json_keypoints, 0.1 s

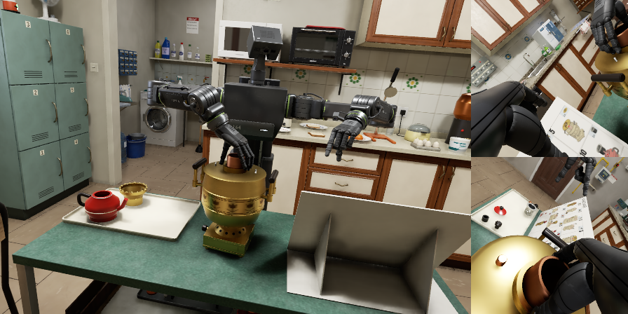R 561 -3 271, -6 3 -100, 18 98 2, 72, tips 11 -2 105, 18 83 106, 3 82 106, -11 78 103, -23 79 90. L 548 271 324, 27 -18 -95, -80 51 -32, 60, tips 12 10 103, 12 -88 104, 5 -37 62, -8 -34 55, -18 -33 50. Base. Camera 1371 96 532, -95 -12 -29, -15 99 8
{"right": {"points": [568.1, -5.6, 391.0, 553.0, -47.8, 270.6, 569.7, 42.7, 272.0], "thumb": [11.3, -2.3, 105.4], "index": [17.7, 82.7, 105.9], "middle": [3.1, 82.0, 105.9], "ring": [-10.6, 77.7, 102.5], "little": [-22.9, 78.8, 90.3]}, "left": {"points": [515.6, 292.5, 437.4, 516.2, 291.7, 311.0, 579.8, 250.7, 336.8], "thumb": [12.1, 10.4, 102.8], "index": [12.5, -87.8, 104.2], "middle": [5.3, -36.5, 62.4], "ring": [-8.2, -34.0, 55.4], "little": [-17.6, -33.3, 49.7]}, "base": [0.0, 0.0, 0.000]}

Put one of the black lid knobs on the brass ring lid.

{"right": {"points": [570.4, -6.2, 422.4, 554.9, -50.5, 301.9, 572.4, 44.4, 303.4], "thumb": [12.3, -5.3, 104.5], "index": [17.8, 85.7, 104.9], "middle": [3.1, 87.0, 105.9], "ring": [-10.6, 85.7, 102.5], "little": [-22.9, 84.8, 87.3]}, "left": {"points": [512.0, 343.0, 407.3, 505.9, 345.6, 281.0, 575.2, 311.4, 302.3], "index": [12.5, -88.8, 104.2], "middle": [5.3, -37.0, 61.9], "ring": [-8.2, -34.2, 54.9], "little": [-17.4, -33.3, 49.7]}}
